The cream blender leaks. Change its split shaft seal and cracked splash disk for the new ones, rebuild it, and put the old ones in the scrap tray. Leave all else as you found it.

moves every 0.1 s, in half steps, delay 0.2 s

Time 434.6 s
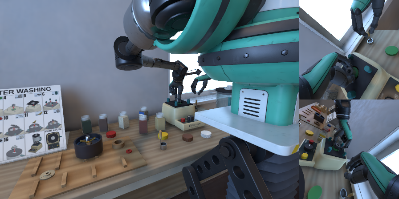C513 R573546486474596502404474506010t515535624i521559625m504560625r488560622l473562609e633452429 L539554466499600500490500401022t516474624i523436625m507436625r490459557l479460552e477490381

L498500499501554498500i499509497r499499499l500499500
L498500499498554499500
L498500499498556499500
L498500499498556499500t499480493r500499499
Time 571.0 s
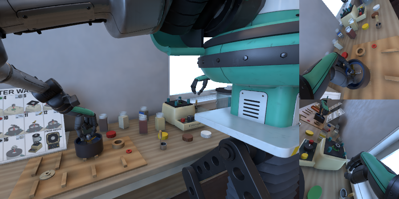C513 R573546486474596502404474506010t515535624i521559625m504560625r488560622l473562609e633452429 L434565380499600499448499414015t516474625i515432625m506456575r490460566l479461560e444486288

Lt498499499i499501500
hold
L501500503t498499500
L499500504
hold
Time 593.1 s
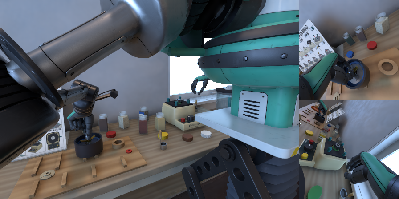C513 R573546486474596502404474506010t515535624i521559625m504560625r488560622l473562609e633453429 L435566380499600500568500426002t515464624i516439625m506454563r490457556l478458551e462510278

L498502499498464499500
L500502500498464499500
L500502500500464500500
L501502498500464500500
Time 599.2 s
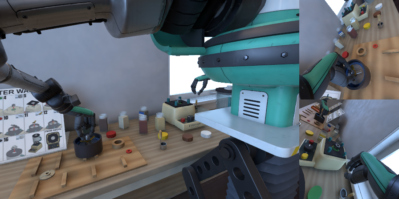C513 R573546486474596502404474506010t515535624i521559625m504560625r488560622l473562609e633452429 L434565380499600499453499412009t515472624i516440626m507457574r490460566l479461559e445487287

L498498499500470500500t500497500i500503499
L501498498500466500500t500492498i501507497m500500498r500500498l500500498
L501500498500464500500t501486497i502511495m500500497r500500497
L500500500502464501500t502486496i502512495m500500497r500500497l501500497
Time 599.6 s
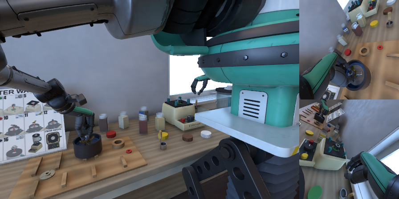C513 R573546486474596502404474506010t515535624i521559625m504560625r488560622l473562609e633452429 L434565380500600499473499404006t514471624i516444625m507456573r490460565l479461558e448489283

L500500500502464501500i502513495m500500497r500500497
L502500501500464500500t503489497i502510496m500500497r500500497l501499498
L502502501500462500500t502494499i501506498m500500497r500500497l500500498
L501502498500462500500t502495499i501505499m500500497r500500497l500500498
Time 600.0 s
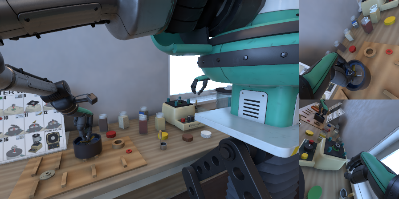C513 R573546486474596502404474506010t515535624i521559625m504560625r488560622l473562609e633452429 L434565380499600499495499400005t514470624i516444625m507456570r490460561l479461556e450490280

L501502498500464500500t502494499m500500497l500500498
L501504498500464500500t503492499i501507498m500500497r500499498l500499498
L501504498500464500500t503491498i501509497m500500497
L501502498500464500500t503490497i501510496m500499498r499499498l500499499
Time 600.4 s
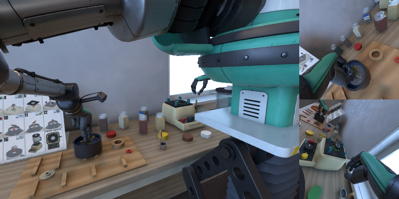C513 R573546486474596502404474506010t515535624i521559625m504560625r488560622l473562609e633452429 L434566380500600499521500402005t514470624i516444625m507456566r490459558l479460553e453494277

L501502498500462500500t503488497i502511496m500499498l500499499
L501502498500462500500t503487496i502513495r500499499
L501500498500464500500i502512495l500499499
L503502499500464500500r500499499
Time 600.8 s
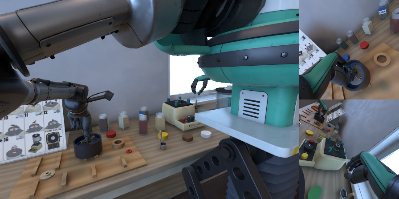C513 R573546486474596502404474506010t515535624i521559625m504560625r488560622l473562609e633452429 L434566380500600500545500411005t514470624i516445625m507455563r490458557l478459552e457501276

L500502500500464500500i502511496r499499499
L500502500500464500500
L500502500500464500500
L500502500500464500500
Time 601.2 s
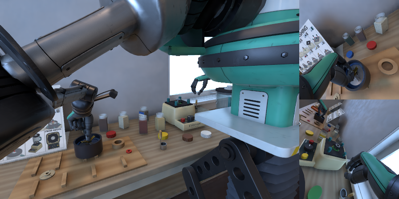C513 R573546486474596502404474506010t515535624i521559625m504560625r488560622l473562609e633452429 L434566380500600500566500425005t514470624i516445625m507455563r490457556l478458551e461508277

L500500500500464500500
L500502500499464502500
L502502501497464501500
L500502500498464499500
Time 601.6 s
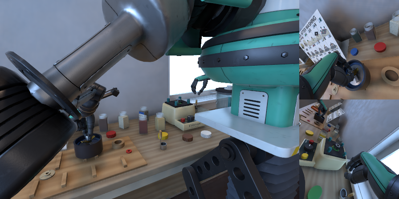C513 R573546486474596502404474506010t515535624i521559625m504560625r488560622l473562609e633452429 L434566380499600500583501444005t514470624i516445625m507455563r490457556l478458551e464515281

L500502500500462500500
L501502498500462500500
L500502500500464500500
L500502500498466499500
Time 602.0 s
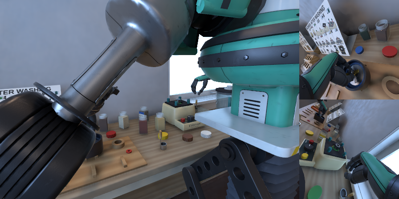C513 R573546486474596502404474506010t515535624i521559625m504560625r488560622l473562609e633452429 L434566380499600500595501468005t515469624i516444625m507455563r490457556l478458551e466521286

L500502500498470499500
L500502500500478500500
L500502500500488500500
hold
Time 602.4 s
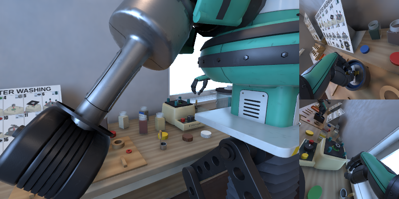C513 R573546486474596502404474506010t515535624i521559625m504560625r488560622l473562609e633452429 L434566380499600500599501488005t514469624i516444625m507455563r490457556l478458551e469526292

Lt504487497
hold
hold
L500498500500500500500
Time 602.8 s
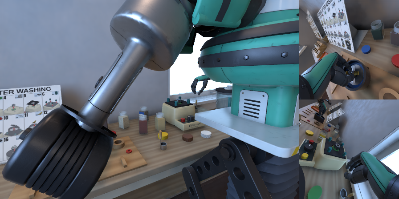C513 R573546486474596502404474506010t515535624i521559625m504560625r488560622l473562609e633452429 L434566380499600500600501490005t515469624i516444625m507455563r490457556l478458551e469526293

hold
L502498501
L502496501
hold
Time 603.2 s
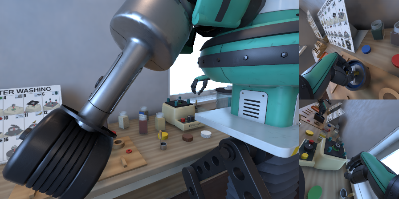C513 R573546486474596502404474506010t515535624i521559625m504560625r488560622l473562609e633452429 L434566380499600500600501491005t516469624i516444625m507455563r490457556l478458551e469526293

hold
hold
hold
hold
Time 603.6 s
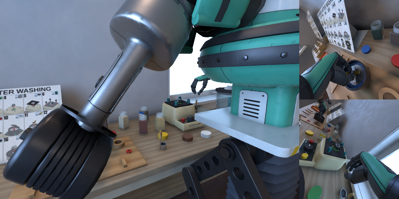C513 R573546486474596502404474506010t515535624i521559625m504560625r488560622l473562609e633452429 L435565381500600500600500490005t517469624i516444625m507455563r490457556l478458551e469526293

hold
L500496500
hold
L500496500
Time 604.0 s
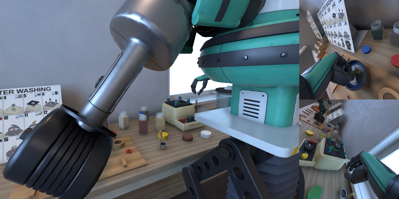C513 R573546486474596502404474506010t515535624i521559625m504560625r488560622l473562609e633452429 L434565381500600500600500490005t517469624i516444625m507455563r490457556l478458551e469526293

Lt500487496
hold
hold
hold
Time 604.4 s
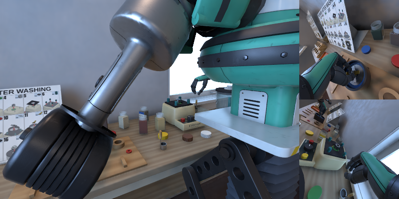C513 R573546486474596502404474506010t515535624i521559625m504560625r488560622l473562609e633452429 L434565381499600500600501490005t516469624i516444625m507455563r490457556l478458551e469526293

hold
L500496500
L500494500
L498492499
L498492499
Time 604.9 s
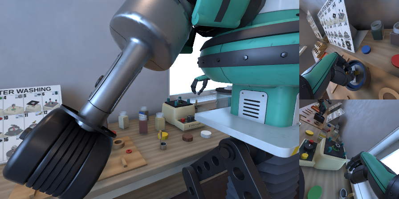C513 R573546486474596502404474506010t515535624i521559625m504560625r488560622l473562609e633452429 L434565381499600500600501490004t516469624i516444625m507455563r490457556l478458551e469526293

hold
hold
hold
hold
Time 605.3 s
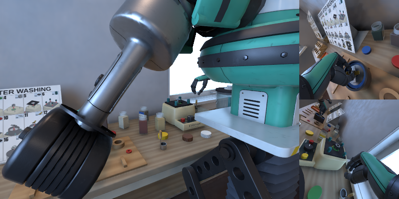C513 R573546486474596502404474506010t515535624i521559625m504560625r488560622l473562609e633452429 L434564380499600500600501490004t516469624i516444625m507455563r490457556l478458551e468526293

hold
L500500500
L500502500
L501504498
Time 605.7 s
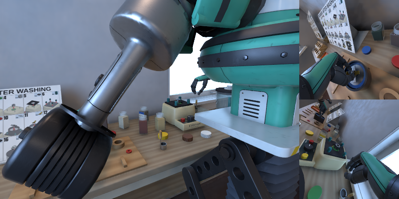C513 R573546486474596502404474506010t515535624i521559625m504560625r488560622l473562609e633452429 L434564381499600500600501490004t516469624i516444625m507455563r490457556l478458551e468526293

L501506498
hold
hold
hold
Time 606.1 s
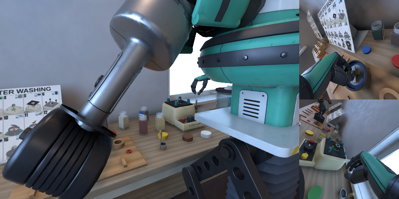C513 R573546486474596502404474506010t515535624i521559625m504560625r488560622l473562609e633452429 L434565380500600500600500490004t516469624i516444625m507455563r490457556l478458551e469526293

Lt500493498i501506498
Lt500501500i500501500
Li500499500
Lt500501500i500499500
Lt500501500i500498500
